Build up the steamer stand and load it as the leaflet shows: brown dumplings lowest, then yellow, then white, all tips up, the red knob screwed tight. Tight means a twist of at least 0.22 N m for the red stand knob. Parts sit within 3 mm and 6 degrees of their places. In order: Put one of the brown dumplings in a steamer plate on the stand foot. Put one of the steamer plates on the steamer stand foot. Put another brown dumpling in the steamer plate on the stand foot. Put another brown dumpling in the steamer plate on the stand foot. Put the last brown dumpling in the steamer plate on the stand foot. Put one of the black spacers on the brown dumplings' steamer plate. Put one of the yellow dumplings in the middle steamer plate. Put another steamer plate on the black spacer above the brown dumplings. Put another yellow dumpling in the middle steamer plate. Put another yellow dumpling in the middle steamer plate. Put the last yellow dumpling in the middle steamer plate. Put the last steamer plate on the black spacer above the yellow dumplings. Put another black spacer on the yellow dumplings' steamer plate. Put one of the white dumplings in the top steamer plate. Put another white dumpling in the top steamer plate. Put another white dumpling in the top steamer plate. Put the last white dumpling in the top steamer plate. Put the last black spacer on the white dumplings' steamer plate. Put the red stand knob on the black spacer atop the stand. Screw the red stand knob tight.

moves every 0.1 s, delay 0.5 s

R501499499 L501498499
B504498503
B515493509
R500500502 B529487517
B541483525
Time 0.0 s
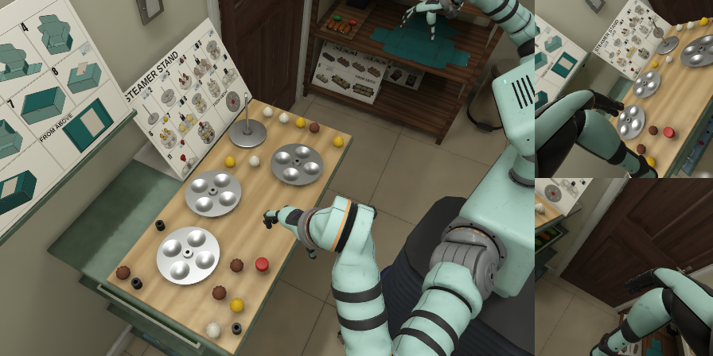C553 R614671514500600500427500569081t513490603i518589604m503589605e694666490 L512664337500600500573500432080t513510603i518411604m503410605e548670270

L498500508 B547480529
B548479528
B543482525
L504497495 B533486520
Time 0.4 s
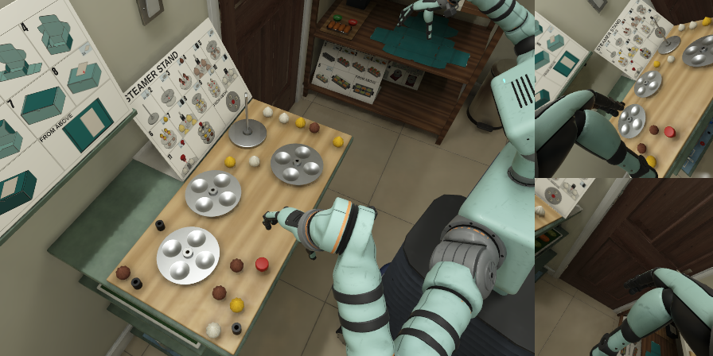C553 R608669518500600501425499567081t513490603i518589604m503589605e687666498 L511664338500600501575501434080t513510603i518411604m503410605e548669274

B519491512
hold
hold
hold
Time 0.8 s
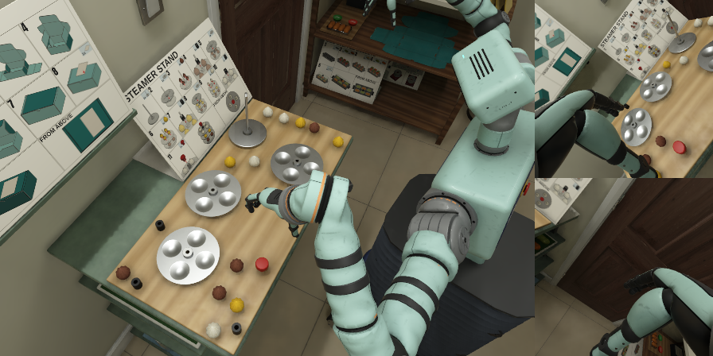C553 R586672535501600499421501561081t513490603i518589604m503589605e671666516 L503665349501600499580499439080t513510603i518411604m503410605e546670283

hold
hold
hold
hold
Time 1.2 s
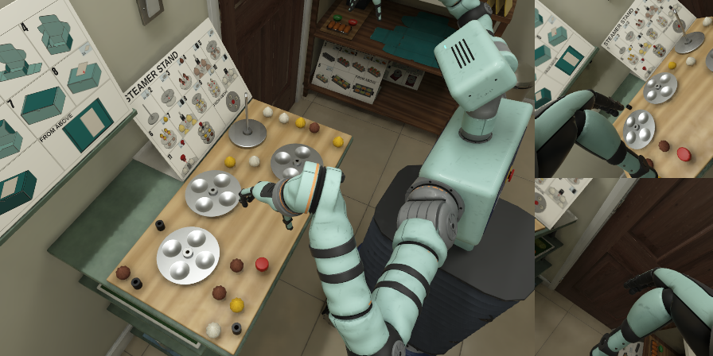C553 R579671539500600500419500558081t513490603i518589604m503589605e662665526 L501664350500600500581500442080t513510603i518411604m503410605e546670288

hold
hold
hold
hold
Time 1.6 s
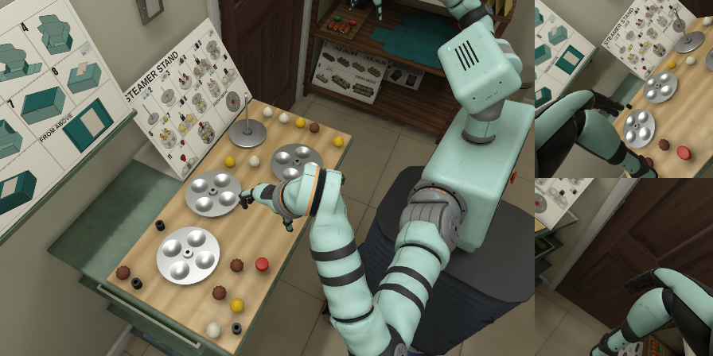C553 R579671539500600500419500558081t513490603i518589604m503589605e661666526 L501665350501600500581499442080t513510603i518411604m503410605e546669288

hold
Li501500500m501500500
Li502500500m502500500
hold
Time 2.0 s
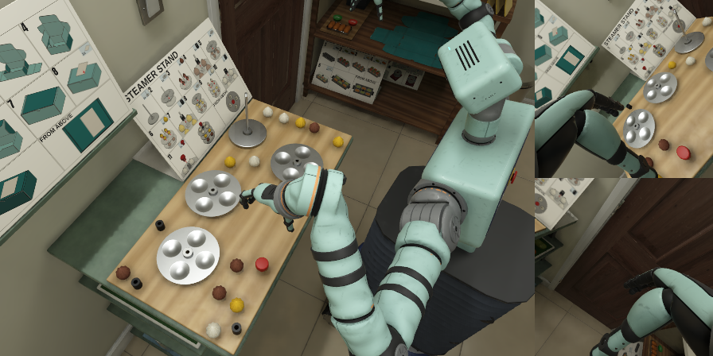C553 R579670539500600500419500558081t513490603i518589604m503589605e661666526 L501664350500600500581500442080t513510603i518411604m503410605e546670288

hold
hold
hold
hold
hold
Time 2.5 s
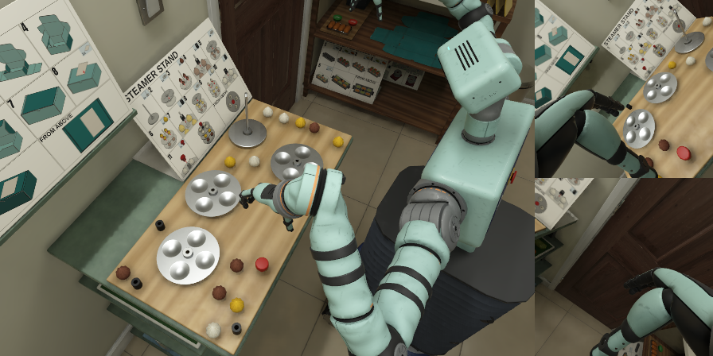C553 R579671539500600500419500558081t513490603i518589604m503589605e661666526 L501664350500600500581500442080t513510603i519411604m504410605e546670288

hold
Ri501500500m501500500
Ri502500500m502500500
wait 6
L500499501
L499501503501501499500
L497504505502501498500e494505503
L495506508502501498500e491506505
L493507511503502498500e490506506
L491508514504502497500e489505507
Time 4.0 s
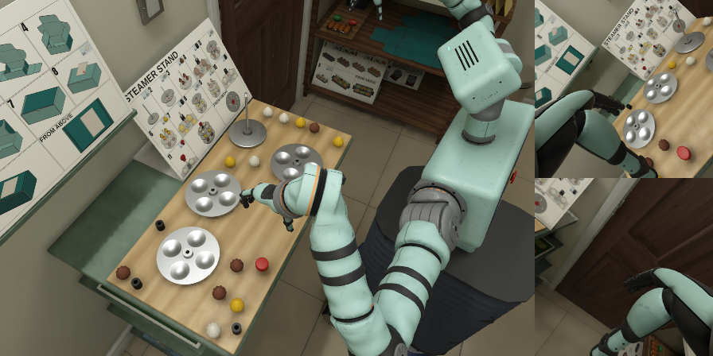C553 R579671539500600500419500558081t513490603i520589604m505589605e661666526 L501664350500600500581500442080t513510603i520411604m505410605e546670288

L490510517504503497500e487505509
L489511520504503497500e484508511
L489511524504504497500e482508513
L489511527503504497500e482505514
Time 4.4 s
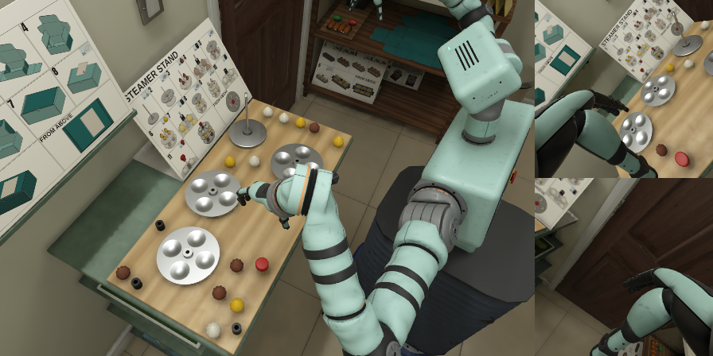C553 R579671539500600500419500558081t513490603i520589604m505589605e661666526 L499667353503600503580499440080t513510603i520411604m505410605e543671289

L488511529503504497500e482503515
L488510530503504498500e481502517
L489509531502504499500e482500517
L490508532501504500500e482497518
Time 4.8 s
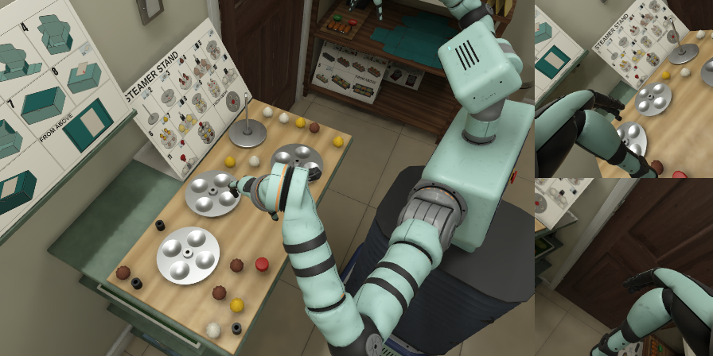C553 R579670539500600500419500558081t513490603i520589604m505589605e661666526 L494672362509599508577498437080t513510603i520411604m505410605e538674293

L491507532501503500500e483495519
L491506530500503501500e484494519
L490505528500503502500e485493519
Re499500501 L490502526500502503500e488488517
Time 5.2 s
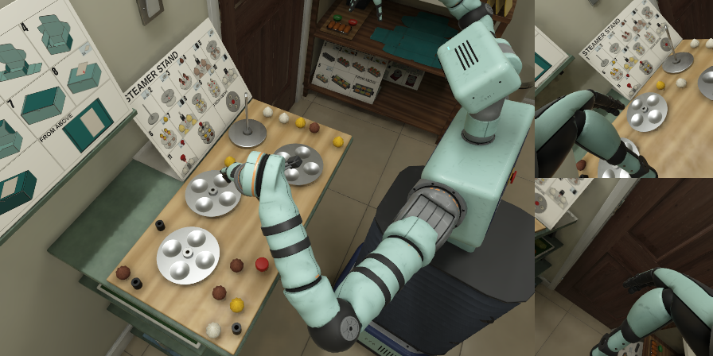C553 R579671539500600500419500558081t513490603i520589604m505589605e661666526 L488677375514599510573496432080t513510603i520411604m505411605e530674300

Re498501501 L491501522499501504500e491486516
L491500518498501504500e493485515
L491499515498500504500e495486512
L491498512499500504500e497485510
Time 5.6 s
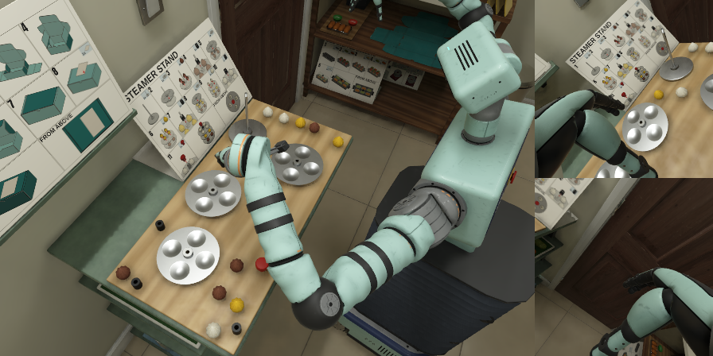C553 R579671539500600500419500558081t513490603i520589604m505589605e661666526 L484681389515599508569495428080t513510603i520411604m505410605e523671308

L492497508499500505500e498485509
L492496505499499505500e499487507
L493497503499499504500e498490508
L493497502498499503500e499492506
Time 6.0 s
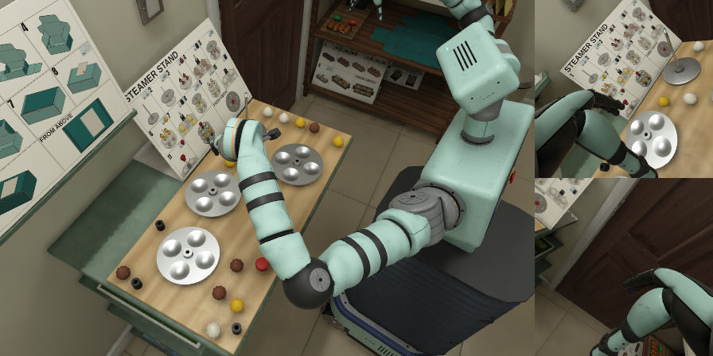C553 R579671539500600500419500558081t513490603i520589604m505589605e661666526 L479682398510599504568496427080t513510603i520411604m505410605e519665315

L494497501499499503500e499492506
L496497500500499503500e500496502
L499497499e500496502
Le499498503
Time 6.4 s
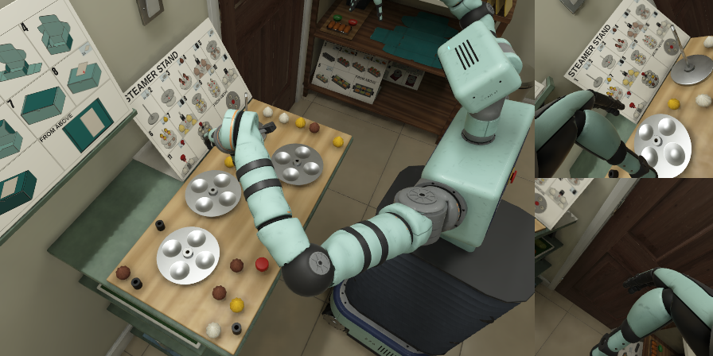C553 R579670539500600500419500558081t513490603i520589604m505589605e662665526 L474682402504600502569498428080t513510603i520411604m505410605e518658319

hold
hold
hold
hold
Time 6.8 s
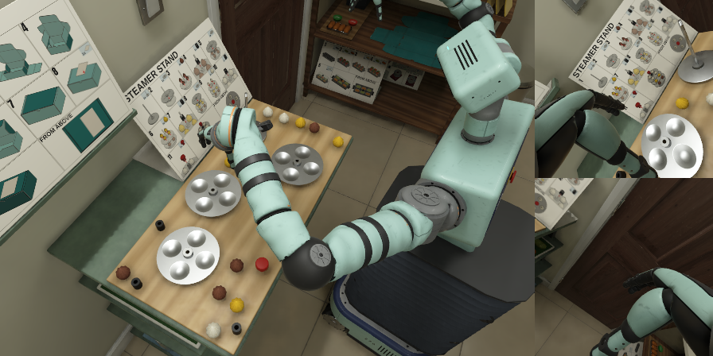C553 R579671539500600500419500558081t513490603i520589604m505589605e662665526 L472681402500600500570500429080t513510603i520411604m505411605e519655320

hold
L501498499
L502497499
hold
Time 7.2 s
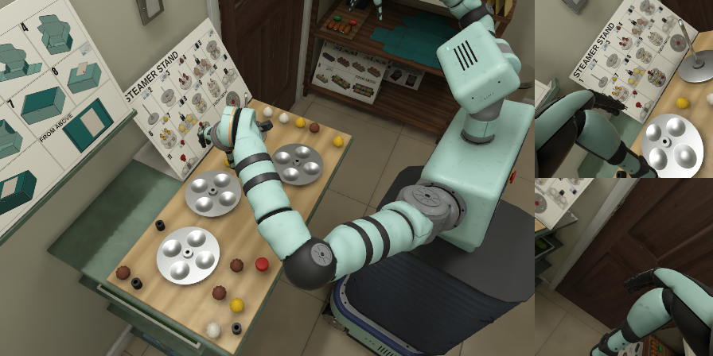C553 R579671539500600500419500558081t513490603i520589604m505589605e661665526 L472681402500600500570500429080t513510603i520411604m505410605e519654320

hold
L501498499
hold
R501499498t500502501i500495501m500498500 L500499498t500498501i500505501m500502500
R497500491500499500500t500507501i500490501m500492500 L497500492500499500500t500493501i500510501m500508500
R492501483500496500500t500512501i500486501m500488500 L494502484500498500500t500488501i500514501m500512500
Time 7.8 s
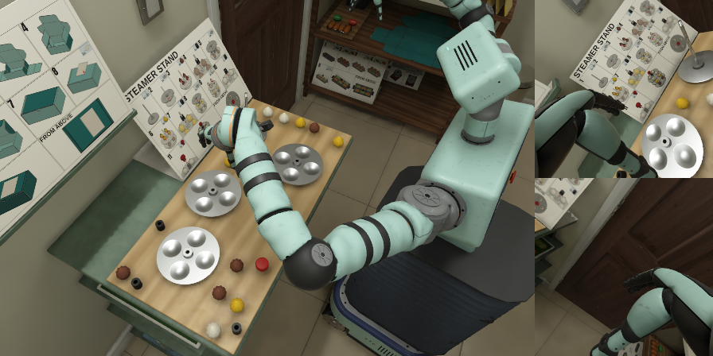C553 R579671539500600500419500558081t513490603i520589604m505589605e661665526 L472681402500600500570500429080t513510603i520411604m505410605e519654320

R486504473500492500500t500512501i500488500m500488500 L489508474501495499500t500488501i500512500m500512500
R481509464500488500500i500496500m500488500 L485514466502492498500i500511500m500512500
R480513462500484500500t500506499i500496500m500495500e480516504 L483519462502490498500t500494499i500505500m500512500
R481515463500483501500t500503498i500497500m500495500e477518503 L482522461502488498500t500497498i500505500m500505500
R482516466499483501500t500498500i500498500 L483525462503487498500t500493499i500504500m500505500
R483516468499482500500t501513500i500490500m500490499 L484527463503487498500t500498500
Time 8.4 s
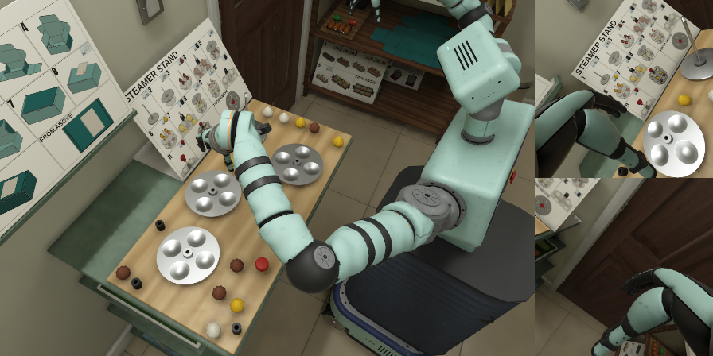C553 R577671536500600500417500556074t513494604i520579606m505583605e660666526 L470681399500600501571500430074t513506604i520421606m505417605e520655318

R484517469500482500500t500503500i500499500m500499500 L484529464503487498500t501484499i500510499m500511498
R485517471500482500500t500513499i500495500m500495499 L485529465503487499500t500497500i501500500m500501500
R486517471499482500500t499497499i500504499m500504500 L487529468503489499500t500489499i500504499m500504499
R486517471499482501500i500503500e476524496 L489528474502492499500t499503500i500496500m500496501
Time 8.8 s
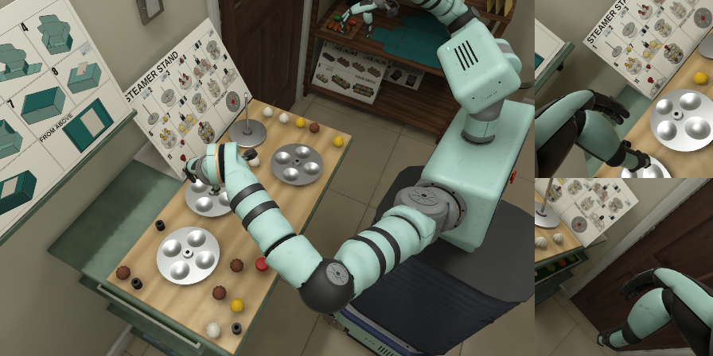C553 R568677520500600501407500537055t513505605i520572606m505573605e652671527 L463690383503600504581500441052t513495605i520430606m505431605e526655310

R486518472499482501500t500494500e475525494 L493522483501496500500i500497500
R485519472500483500500e475524493 L497516490500498501500
R485519471500483500500 L500508496
R485521471500482500500
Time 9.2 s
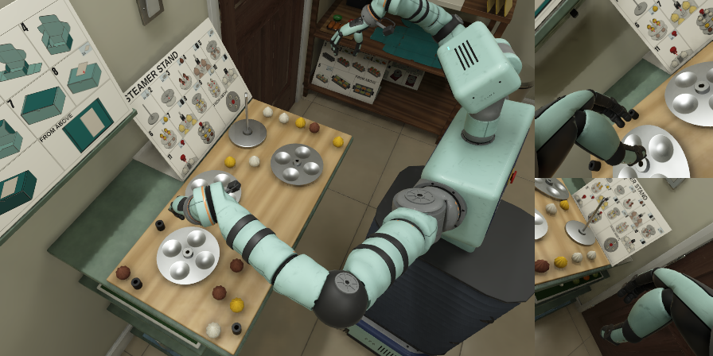C553 R561685506501600501401500510044t513512605i520568606m505568605e643678527 L455703367505599510591500458034t513485604i520438605m505438604e530656305

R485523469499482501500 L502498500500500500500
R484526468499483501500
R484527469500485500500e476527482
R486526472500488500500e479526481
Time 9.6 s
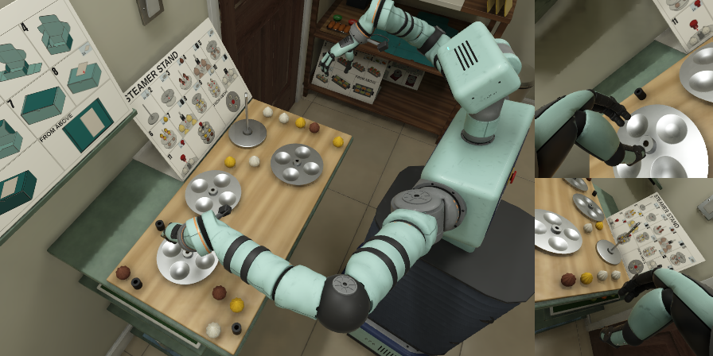C553 R553694493500600500401500483050t513508604i520571606m505570605e633687525 L451714359505599513594500465040t512487604i520434605m505434605e531657304

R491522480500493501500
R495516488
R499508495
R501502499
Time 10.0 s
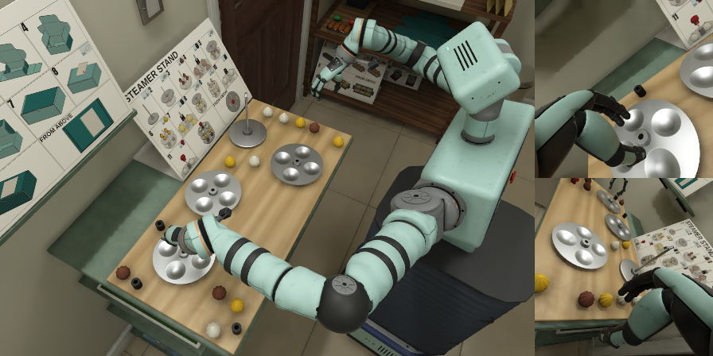C553 R546705480500600500410500457050t513508605i520571606m505570605e622697520 L451715359505599513594500466041t512487604i520433605m505434605e531657304

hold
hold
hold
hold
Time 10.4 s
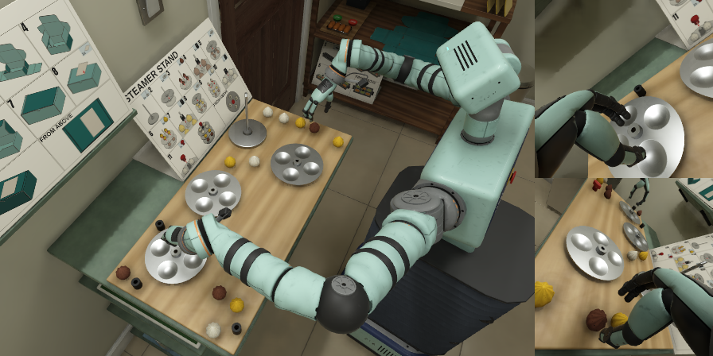C553 R541715470500600500415500447050t513508605i520571606m505570605e616706514 L451715359505599513594500466041t512487604i520433605m505434605e531657304

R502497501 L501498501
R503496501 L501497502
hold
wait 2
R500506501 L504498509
